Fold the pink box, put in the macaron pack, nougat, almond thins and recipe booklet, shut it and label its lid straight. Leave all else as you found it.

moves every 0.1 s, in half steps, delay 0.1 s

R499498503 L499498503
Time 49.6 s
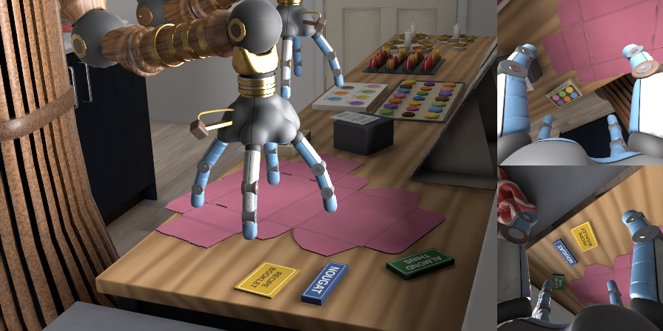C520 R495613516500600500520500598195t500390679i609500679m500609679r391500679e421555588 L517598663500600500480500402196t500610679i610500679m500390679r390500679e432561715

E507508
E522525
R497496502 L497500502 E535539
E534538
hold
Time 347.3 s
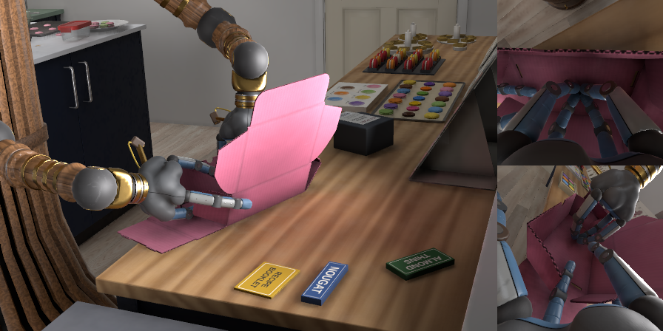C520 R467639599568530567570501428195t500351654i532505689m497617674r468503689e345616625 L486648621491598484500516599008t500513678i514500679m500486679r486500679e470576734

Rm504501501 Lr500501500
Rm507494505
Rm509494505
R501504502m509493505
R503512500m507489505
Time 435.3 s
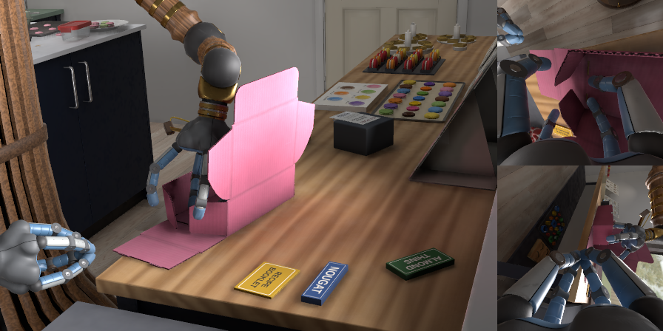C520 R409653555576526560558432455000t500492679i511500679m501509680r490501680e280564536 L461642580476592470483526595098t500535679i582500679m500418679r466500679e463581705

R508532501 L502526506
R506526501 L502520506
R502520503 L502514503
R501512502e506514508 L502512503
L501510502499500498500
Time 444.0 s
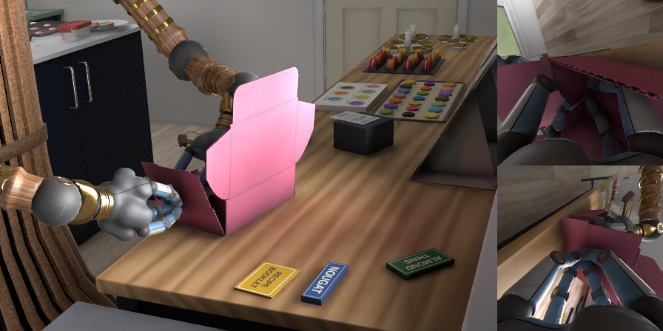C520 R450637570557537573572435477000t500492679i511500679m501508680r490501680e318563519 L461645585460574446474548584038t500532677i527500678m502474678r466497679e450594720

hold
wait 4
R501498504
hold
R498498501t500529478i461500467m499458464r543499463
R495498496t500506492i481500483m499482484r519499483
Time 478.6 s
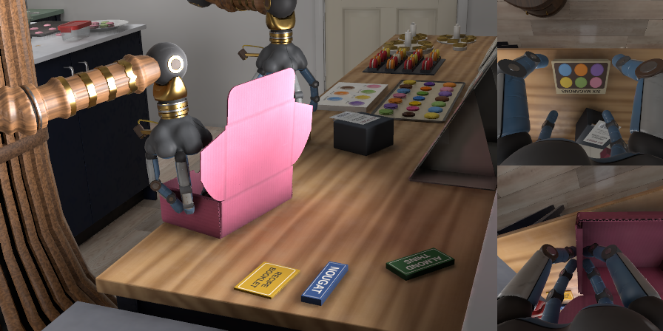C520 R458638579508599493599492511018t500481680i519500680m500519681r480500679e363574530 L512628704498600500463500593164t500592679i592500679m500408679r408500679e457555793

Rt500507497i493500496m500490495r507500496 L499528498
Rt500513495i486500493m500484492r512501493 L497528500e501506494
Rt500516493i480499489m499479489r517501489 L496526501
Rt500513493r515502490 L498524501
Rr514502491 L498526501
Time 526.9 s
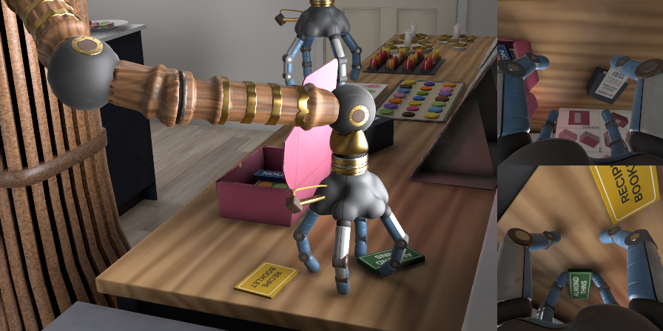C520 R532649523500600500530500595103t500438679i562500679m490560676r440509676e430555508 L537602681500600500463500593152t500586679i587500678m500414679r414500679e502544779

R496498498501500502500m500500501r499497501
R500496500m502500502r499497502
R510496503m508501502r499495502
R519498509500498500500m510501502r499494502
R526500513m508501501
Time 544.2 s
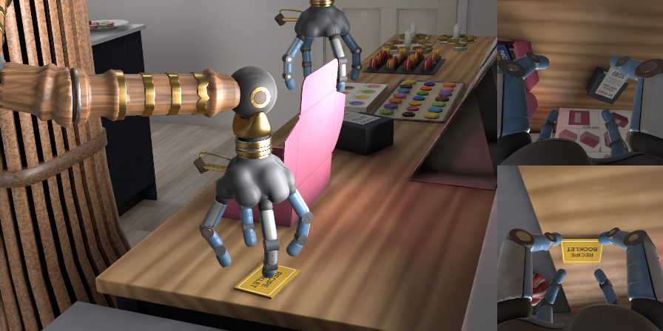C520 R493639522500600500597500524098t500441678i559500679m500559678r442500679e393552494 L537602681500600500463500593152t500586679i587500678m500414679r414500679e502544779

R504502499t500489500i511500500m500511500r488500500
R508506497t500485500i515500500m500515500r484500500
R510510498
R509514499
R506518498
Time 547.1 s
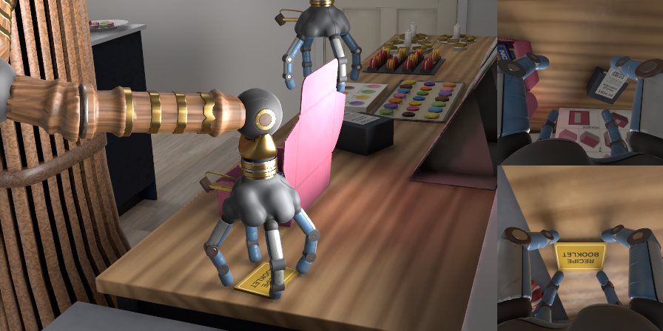C520 R495648522500600500597500524111t500435678i566500679m500566679r434500679e395557497 L537602681500600500463500593152t500586679i587500678m500414679r414500679e502544779

Rt500504500i495500500m500495500r505500500
Rt500504500i495500500m500495500r505500500
Rt500504500i495500500m500495500r505500499
Rt500504500i495500500m500495500r505500499
Rt500504500i495500500m500495500r505500500
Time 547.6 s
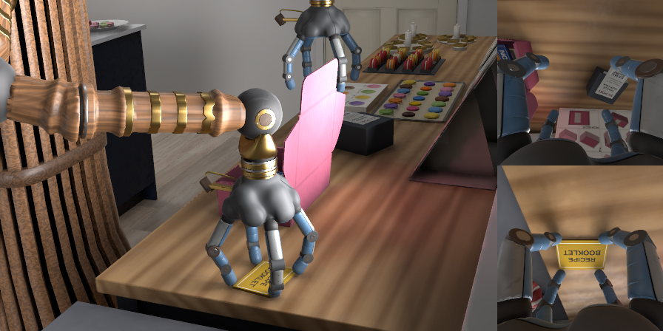C520 R495648522500600500597500524099t500441678i559500679m500559679r440500679e395557497 L537602681500600500463500593152t500586679i587500678m500414679r414500679e502544779

Rt500504500i500501500m500501500
Rt500504500m501501500r499500500
R497500500t500499500i499500500m501499500r501500500
Rt500502500i494500499m501494499r505499499
R498502501t500505499i489500498m500489498r511499498
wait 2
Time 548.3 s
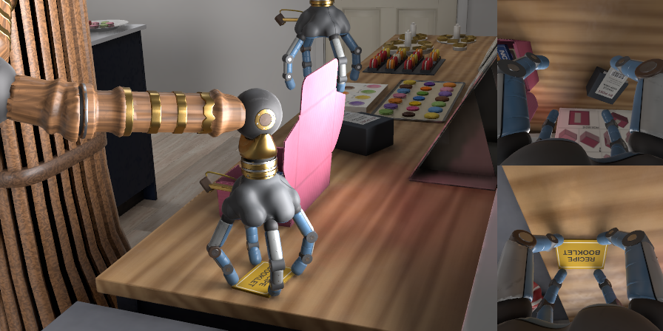C520 R495648522500600500597500524093t500444679i557499679m498557679r444501679e395557497 L537602681500600500463500593152t500586679i587500678m500414679r414500679e502544779

R497500500
hold
hold
hold
hold
R498502501
hold
R498500501
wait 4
R498494501
R498490501
R498488501
R498488501
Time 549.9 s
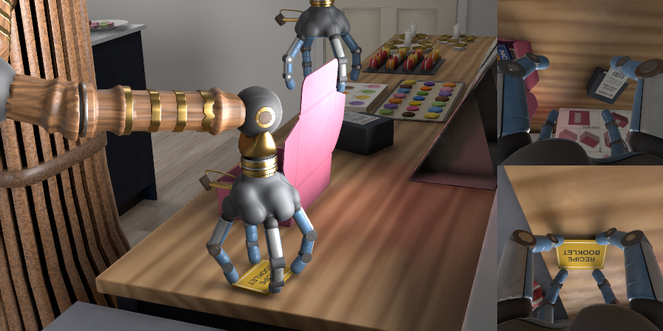C520 R495647522500600500597500524092t500444679i555497679m497556679r445503679e395557497 L537602681500600500463500593152t500586679i587500678m500414679r414500679e502544779

R498486501
R497486500
R497488500498502501500
R497488500
R498492501500500500500
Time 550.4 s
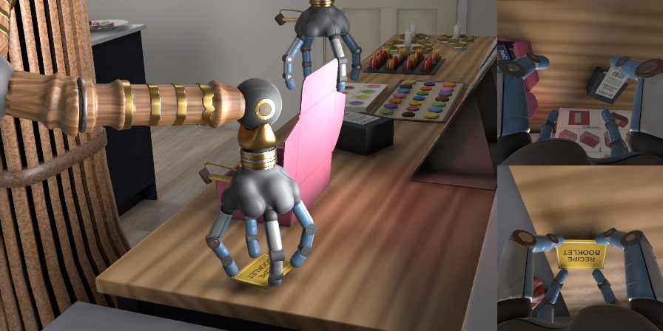C520 R495644522500600499597500523092t500444679i554497679m497556679r445503679e395555496 L537602681500600500463500593152t500586679i587500678m500414679r414500679e502544779

hold
hold
hold
R491488504
R482478510
R477468516500498500500
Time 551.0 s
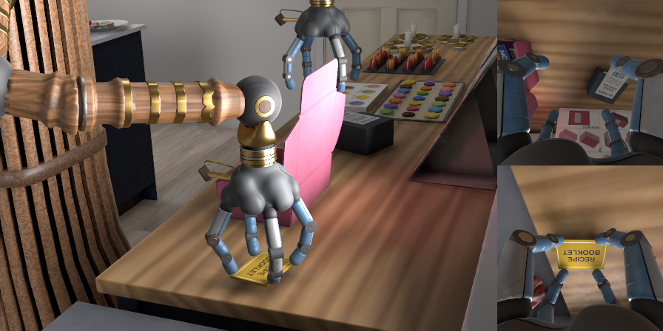C520 R494643522500600500597500523092t500444679i554497678m497556679r446503678e394555496 L537602681500600500463500593152t500586679i587500678m500414679r414500679e502544779

R473462524
R469460532500498500500
R465462534500496500500e484486492
R463464538
R463468541501498502500
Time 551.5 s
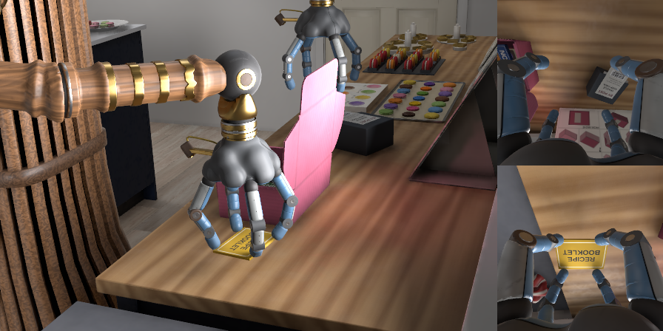C520 R486633529501600499597500526091t500445679i554497678m497556679r446503678e389552494 L537602681500600500463500593152t500586679i587500678m500414679r414500679e502544779

R459474546501498502500
R461480552
R466482556501496502500
R473482556e510500500
R484484558501498502500
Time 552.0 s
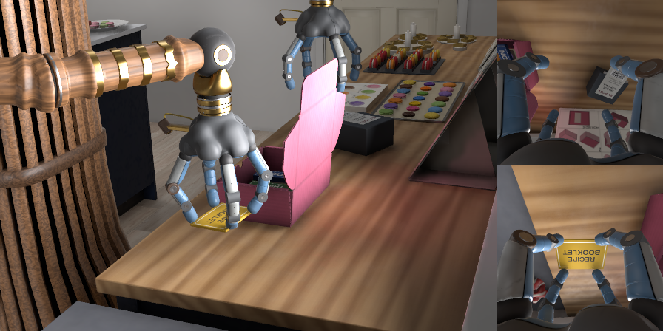C520 R476626543501600499596500528091t500445679i554497678m497555679r446503678e384552493 L537602681500600500463500593152t500586679i587500678m500414679r414500679e502544779

R496486557501498502500
R506488557
R510490556500498500500
R514492561502496499500
R513494564
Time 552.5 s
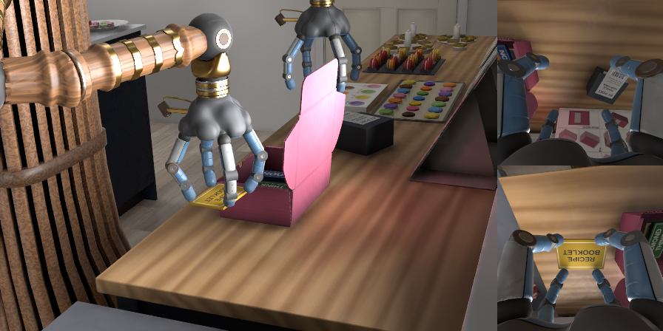C520 R476622559500600500596500530091t500445679i554497678m497555679r446503678e393554495 L537602681500600500463500593152t500586679i587500678m500414679r414500679e502544779

R514496561500498500500e559512517
R517496559500498500500
R517496559500498500500
R520496559500498500500
R524496559502498499500
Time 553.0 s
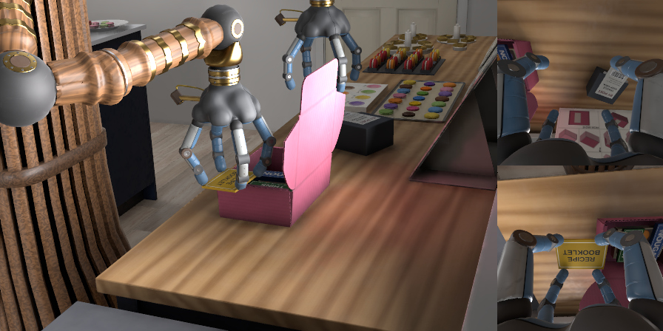C520 R481621576500600500595500532091t500445679i554497678m497555679r446503678e409558501 L537602681500600500463500593152t500586679i587500678m500414679r414500679e502544779

R527498556502496499500
R531502559
R537506560e566506539
R537508557
R536506551500498497500
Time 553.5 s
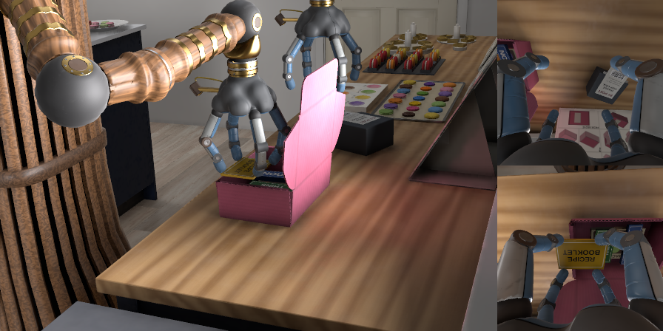C520 R490622592500600500594500534091t500445679i554497678m497555679r446503678e427562511 L537602681500600500463500593152t500586679i587500678m500414679r414500679e502544779

R529508541500496497500
R522512531
R516526523
R512538514
R507540507
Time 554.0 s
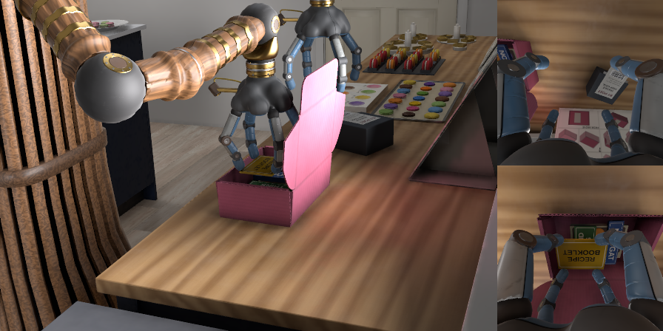C520 R498626603500600500594500535091t500445679i554497678m497555679r446503678e437564519 L537602681500600500463500593152t500586679i587500678m500414679r414500679e502544779

R504534502e502508506
R500520500
hold
hold
hold
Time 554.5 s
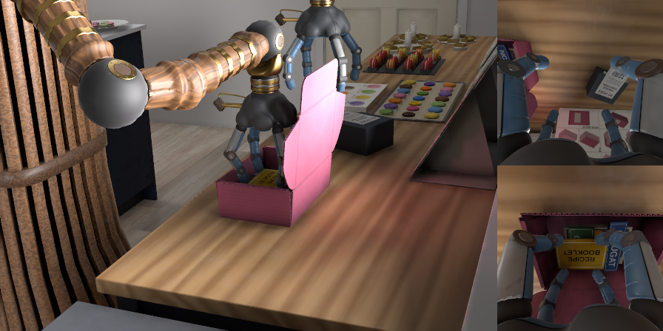C520 R500634604501600500594499535091t500445679i554497678m497555679r446503678e437566521 L537602681500600500463500593152t500586679i587500678m500414679r414500679e502544779

hold
hold
R498498497
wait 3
R496502501
R494506502
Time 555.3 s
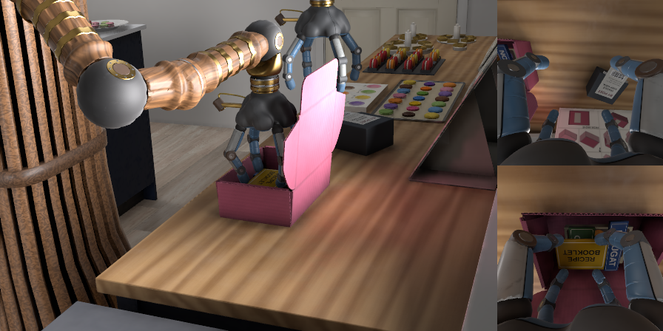C520 R500634604501600500594499535091t500445679i554497678m497555679r446503678e437566521 L537602681500600500463500593152t500586679i587500678m500414679r414500679e502544779

R493508500
R494508499
R497508500
R499510498
R499510498500500500500
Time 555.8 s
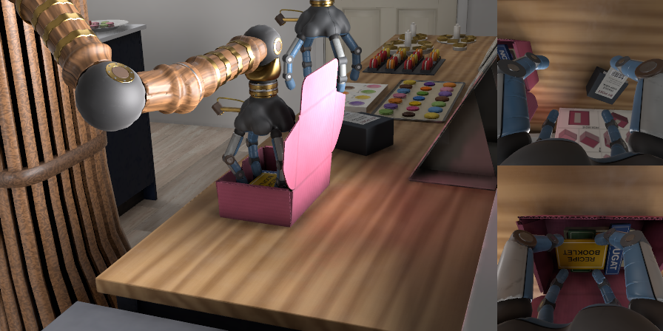C520 R499636605501600500594499535091t500445679i554497678m497555679r446503678e436567521 L537602681500600500463500593152t500586679i587500678m500414679r414500679e502544779

R497510500
R497510500
R497498500
hold
hold
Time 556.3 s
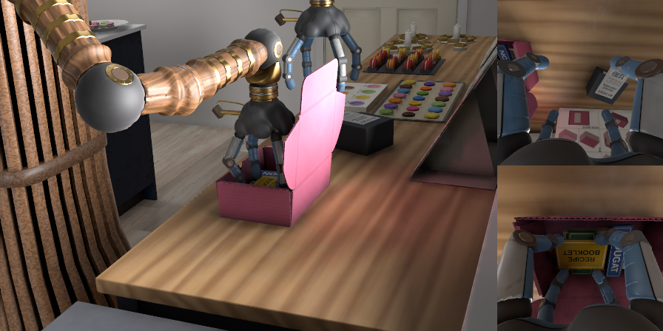C520 R499638605500600500594500535091t500445679i553497678m497555679r446503678e436568521 L537602681500600500463500593152t500586679i587500678m500414679r414500679e502544779

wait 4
Rt500502499i498503499m503496499r502497499
Rt500495500i506503500m503504500r494497500
Rt500489500i512503500m503510500r488497500
Rt500488501i513503501m503512501r487497501
Rm501509500
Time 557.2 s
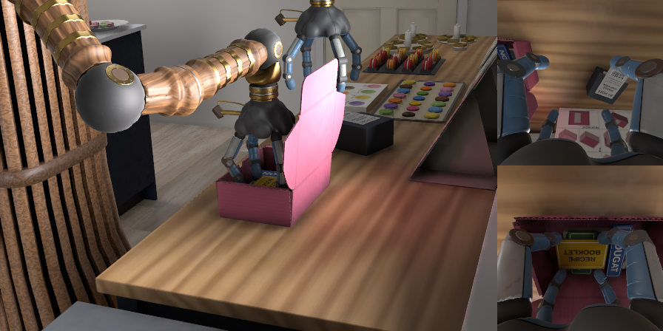C520 R499638605500600500594500535103t500438679i561499678m499561679r439501678e436568521 L537602681500600500463500593152t500586679i587500678m500414679r414500679e502544779

Rt500498500r496500500
Ri501500500m500501500r499500500
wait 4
R496496498
R496486498
R497474500
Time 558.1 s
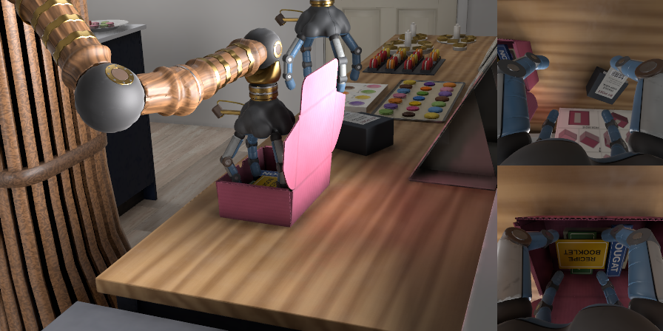C520 R499637604500600500594500535114t500434679i567500679m500567679r433500679e436568521 L537602681500600500463500593152t500586679i587500678m500414679r414500679e502544779

R498460501
R496448498
R486444488503502500500
R473444475504506499500
R468454464509508499500e459488463
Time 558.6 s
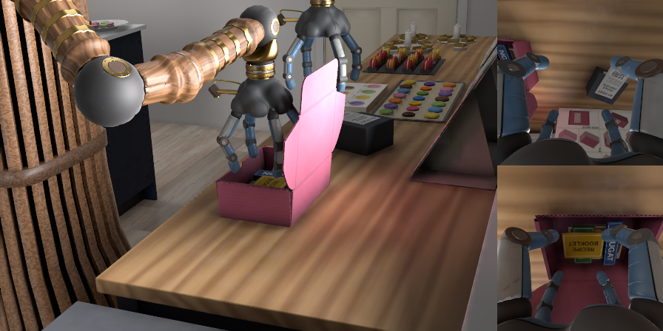C520 R497625603501600501594499534114t500434679i567500679m500567679r433500679e436565519 L537602681500600500463500593152t500586679i587500678m500414679r414500679e502544779

R468466459510508498500
R468472454510510498500
R471476452513512498500
R473482448513512498500
R470486443513512498500
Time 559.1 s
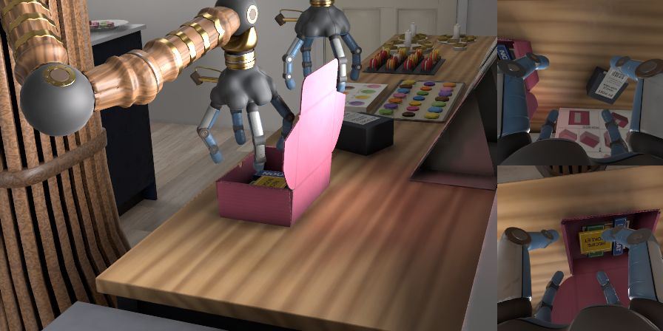C520 R489616591505599512597493524114t500434679i567500679m500567679r433500679e419565508 L537602681500600500463500593152t500586679i587500678m500414679r414500679e502544779

R472486439513512498500
R474488438513512498500
R476492438513512498500e415500484
R479494439510512498500
R485496444509508499500
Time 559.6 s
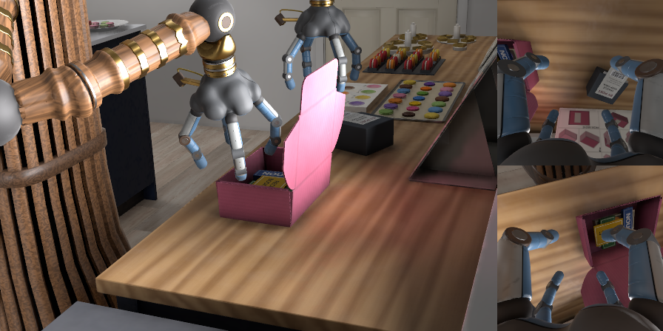C520 R483613575510597524599488511114t500434679i567500679m500567679r433500679e393567502 L537602681500600500463500593152t500586679i587500678m500414679r414500679e502544779

R490498458506506498500
R496500476
R497500492
R497498500500500500500
R498498501
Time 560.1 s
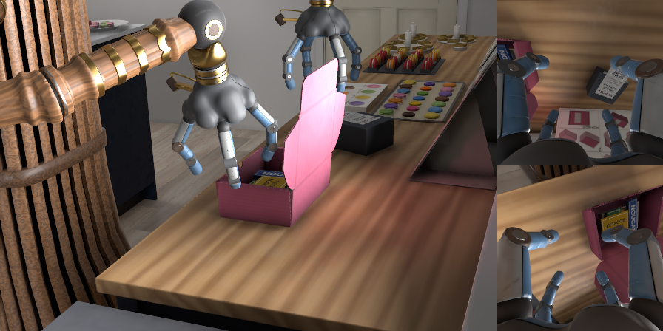C520 R481613567511596527599486507114t500434679i567500679m500567679r433500679e382567501 L537602681500600500463500593152t500586679i587500678m500414679r414500679e502544779

hold
hold
hold
R498500501
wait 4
R502498499 L500498500 B499500500
R503498498 L503498498 B497500500
R505498497 L507498495 B495500500
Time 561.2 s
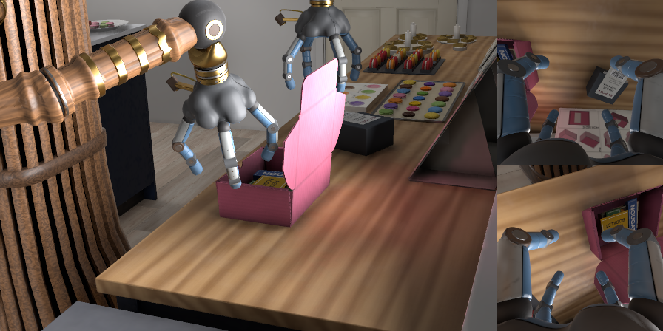C520 R482613567512596527599486507114t500434679i567500679m500567679r433500679e383567501 L537602681500600500463500593152t500586679i587500678m500414679r414500679e502544779

R508498497 L507498495 B494500500
R511498495 L509498496 B493500500
R514500492 L513498494 B492500500
R517500493 L517498493 B490500500
R517498493 L519498492 B489500500
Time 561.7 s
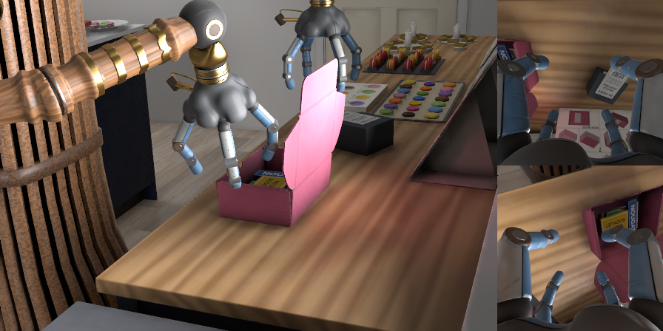C520 R482613567511596527599486507114t500434679i567500679m500567679r433500679e382566503 L537602681500600500463500593152t500586679i587500678m500414679r414500679e501544778

R517498493 L519498492 B488500500
R520498491 L520498491 B487500500
R524498488 L522498489 B486500500
R524500488 L524500488 B485500500
R525500490 L524500488 B485500500
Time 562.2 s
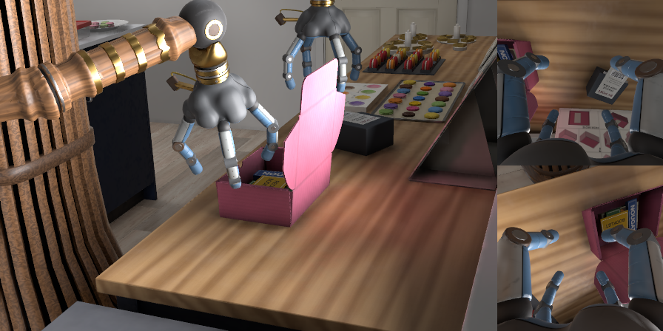C520 R481612567511596527599486507114t500434679i567500679m500567679r433500679e380565505 L537602681499600500463500593152t500586679i587500678m500414679r414500679e498543777

R526498489 L525498490 B485500500
R526498489e527488496 L526498489 B484500500
R526500489 L527498486 B484500500
R525498487 L526498489e518490480 B484500500
R525498487 L525498487 B484500500
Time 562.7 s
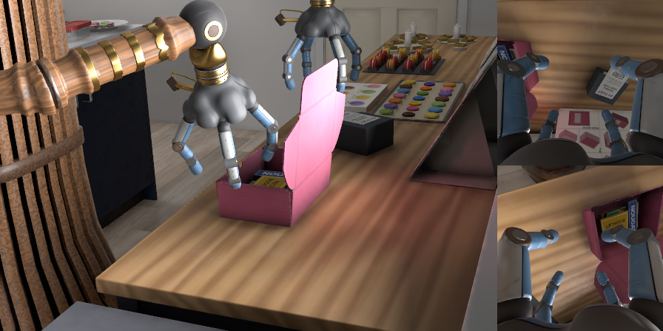C520 R481613567511596527599486507114t500434679i567500679m500567679r433500679e379563508 L537602681499600500463500593152t500586679i587500678m500414679r414500679e494542776

R525498487 L524498488 B484500500
R525498490 L525498490 B484500500
R525498490 L525498490 B485500500
R524498488 L524498488 B486500500
R522500489 L522498489 B487500500
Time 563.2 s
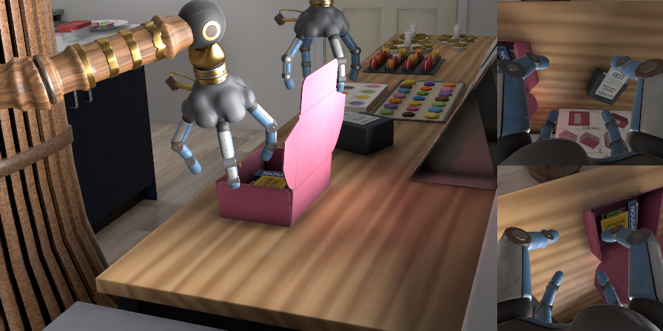C520 R481612567511596527599486507114t500434679i567500679m500567679r433500679e376561512 L536602682499600500463500593152t500586679i587500678m500414679r414500679e490541775

R520500491 L520498491 B487500500
R519498492 L519498492 B488500500
R515498494 L514498492 B490500500
R513498494 L513498494 B491500500
R513498494 L513498494 B492500500
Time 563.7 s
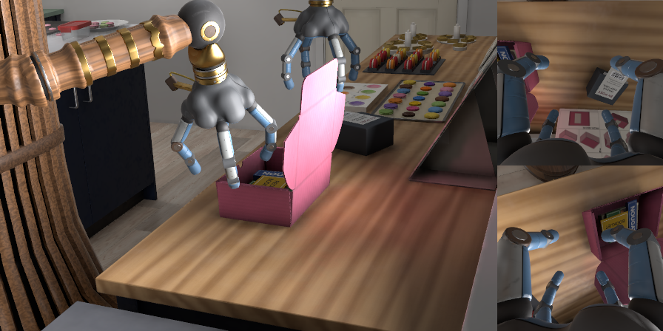C520 R481613568511596527599486507114t500434679i567500679m500567679r433500679e375560515 L536602682499600500463500593152t500586679i587500678m500414679r414500679e487540773

R509498496 L509498496e510492490 B494500500
R508498497e513492498 L506498498 B495500500
R505500497 L503498498 B496500500
L500498497
hold
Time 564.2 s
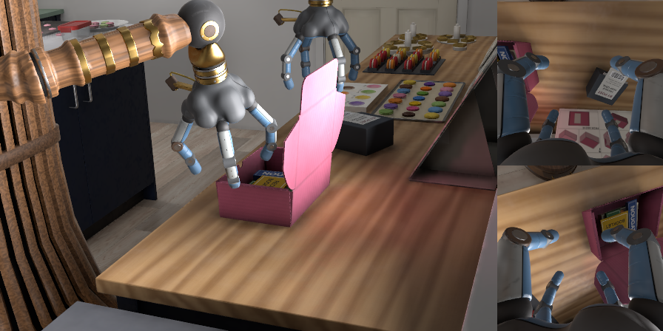C520 R481612567511596527599486507114t500434679i567500679m500567679r433500679e374559516 L536602682500600500463500593152t500586679i587500678m500414679r414500679e485538773

hold
hold
R498498501 L498498501
hold
hold
R498498494503502498500t500501500i499500500m500499500r501500500 L500500497497496502500i498500501
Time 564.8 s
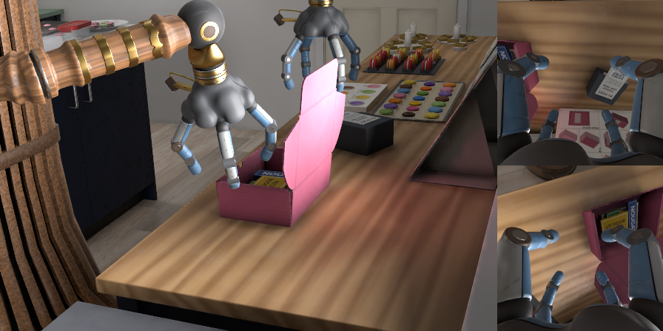C520 R481613568512596527599486507114t500434679i567500679m500567679r433500679e374559516 L536602682500600500463500593152t500586679i587500678m500414679r414500679e485538773

R498498487506506498500t500505500i495500500m500495500r505500500 L505502494493492505500t500496500i494500501m500504500r503500500
R498496480509510499500 L507502493489488508500
R502494474512512496500t500505500i495500500m500495500r505500500 L509500491484486509500r504500500
R503494473514512495500t500505500i495500500m500495500r505500500 L510502490484484509500t500498500i496501500m500504500r504500500
R503496476517514496500t500505500i495500500m500495500r505500500 L512504489484482511500m500504500
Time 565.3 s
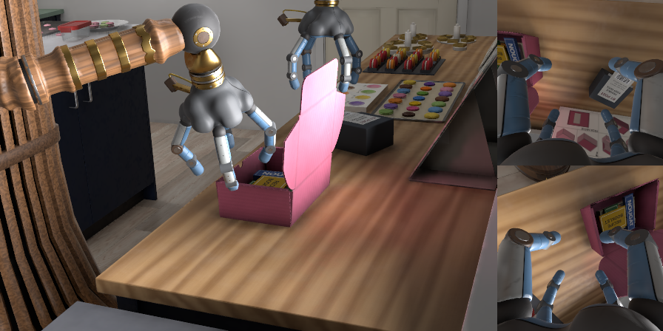C520 R481612563515593533599484499105t500438679i562500679m500563679r437500679e370561516 L538603680495599491455505589146t500582679i581499679m500417679r416500679e484542773

R504498475517514496500t500505500i495500500m500495500r505500500 L512504489482480513500t500498500i496500500m500504500r504500500
R506496477515514497500t500505500i495500500m500495500r505500500 L511502488481480511500t500497500i496500500m500504500r504500500
R508498477514514495500t500505500i494500500m500495500r505500500 L510504486482482510500t500497500i496500500m500504500r504500500
R508498477515514494500t500505500i494500500m500494500r505500500 L510504486482482510500t500497500i496500500m500504500r504500500
R506498481517514496500t500505500i494500500m500494500r505500500 L510504486482482510500t500497500i496500500m500504500r504500500
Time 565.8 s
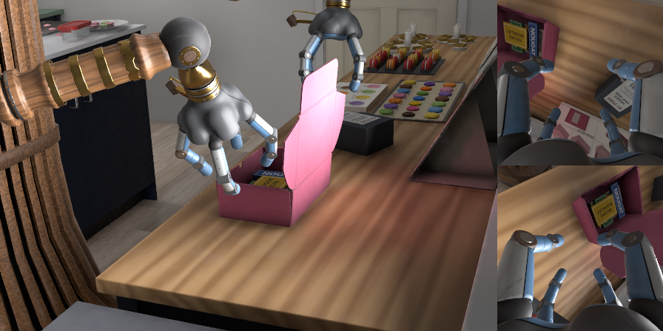C520 R484611557524587544597482484090t500446679i555500679m500556679r444500679e364567518 L541604675486595474439513578137t500579679i576500679m500423679r422500679e481549771

R507496483515514497500t500505500i494500500m500494500r505500500 L510504486481482511500t500497500i496500500m500504500r504500500e493520493
R511498485514514495500t500505500i494500500m500494500r505500500 L511504485481480511500t500497500i496500500m500505500r504500500
R512498486514516495500t500505500i494500500m500494500r505500500 L512502486482480510500t500496500i495500500m500505500r505500500
R513498491517516496500t500505500i494500500m500494500r505500500e497514510 L511504488482482510500t500496500i495500500m500505500
R513498491517514496500t500505500i494500500m500494500r505500500 L511504488482482510500t500496500i495500500m500505500r505500500
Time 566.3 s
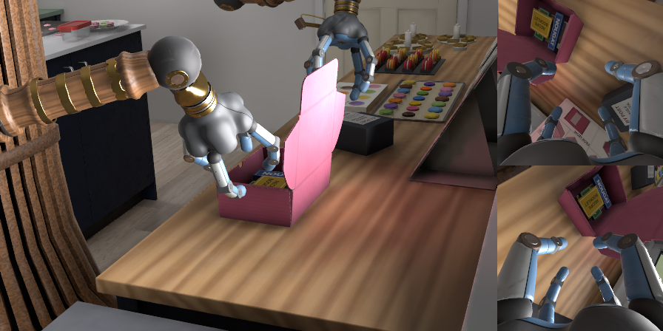C520 R487611552533579552593482467073t500454679i546500679m500547679r452500679e360572522 L545605670483588455424517562126t500574679i571500679m500429679r428500679e478556770

R513498491514514495500t500505500i494500500m500494500r505500500 L510506486482480513500t500495500i495500500m500505500r505500500
R516498491514514495500t500505500i494500500m500494500r505500500 L510508486482482513500t500495500i495500500m500505500r505500500
R517500493515514494500t500505500i494500500m500494500r505500500 L508506487482482510500t500495500i495500500m500505500r505500500
R517500493515514494500t500505500i494500500m500494500r505500500 L507506485482480510500t500495500i495500500m500505500r505500500
R517500493517514496500t500505500i494500500m500494500r505500500 L507506485481480511500t500495500i494500500m500506500r505500500
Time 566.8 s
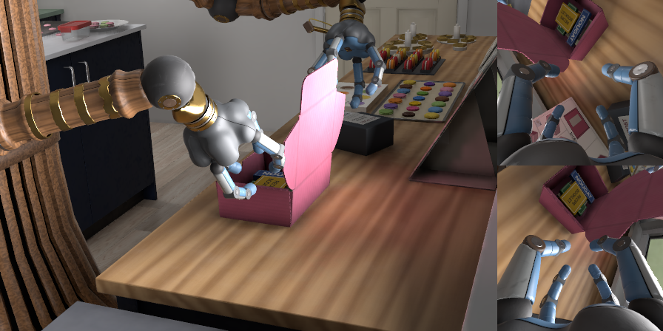C520 R493610550544569558587485453056t500462679i538500679m500538679r459500679e359577525 L548607666483577438412517545112t500567679i563500679m500436679r434500679e474564768

R518498495515516497500t500505500i494500500m500494500r505500500 L505508482481482511500t500495500i494500500m500506500r506500500
R519500496515516497500t500505500i494500500m500494500r505500500 L506508481482482510500t500494500i494500500m500506500r506500500
R520500493515514494500t500505500i494500500m500494500r505500500 L508506480482480510500t500494500i494500500m500506500r506500500
R521498495515514494500t500505500i494500500m500494500r505500500 L508504477481480511500t500494500i494500500m500506500r506500500e485526486
R522500497514514495500t500505500i494500500m500494500r506500500 L507506475481482511500t500494500i494500500m500506500r506500500
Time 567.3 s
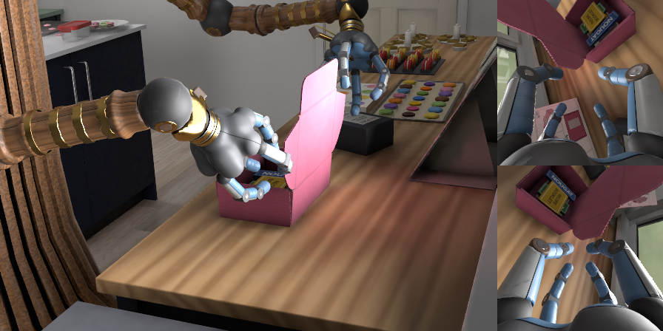C520 R499610548554558561579490439040t500470679i529500679m500530679r466500679e359582530 L551609660488563423404513525095t500559679i555500679m500444679r442500679e468574765

R524500500514514495500t500505500i494500500m500494500r506500500 L508506473482482510500t500494500i494500500m500506500r506500500
R527502503517516496500t500505500i494500499m500494499r506500500 L507506468484480511500t500494500i494500500m500506500r506500500
R527504508514514495500t500505500i493500499m500494499r506500499 L507504468482482510500t500494500i494500500m500506500r506500500
R527502510512512496500t500505500i494500500m500494500r506500500e510512515 L508502470484484509500t500494500i494500500m500506500r506500500
R521500509510512498500t500505500i495500500m500495500r506500500 L504502475487486506500t500494500i494500500m500506500r506500500
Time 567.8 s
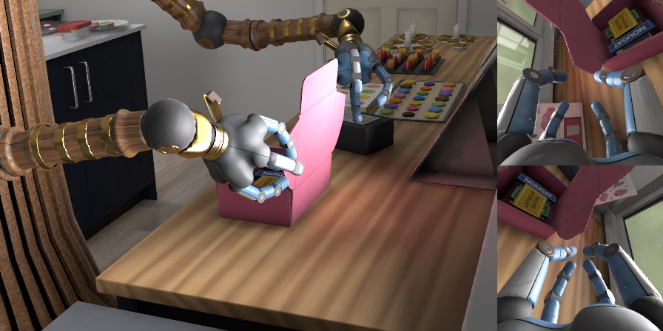C520 R507610548564547561570497428024t500478679i520500679m500521679r474500679e362587536 L554610651496548413400504507077t500549679i546500679m500453679r451500679e463582760

R516498506508508497500t500505500i495500500m500495500r505500500 L501502480491490504500t500494500i494500500m500506500r506500500
R508498504503504498500t500505500i494500500m500494500r506500500 Lt500494500i494500500m500506500r506500500
Rt500505500i494500500m500494500r506500500 L499498498498498501500t500494500i494500500m500506500r506500500
Rt500505500i494500500m500494500r506500500 Lt500499499i494500499m500506499r506500499
Rt500505500i493500499m500493499r506500499 Li493500499m500506499r506500499
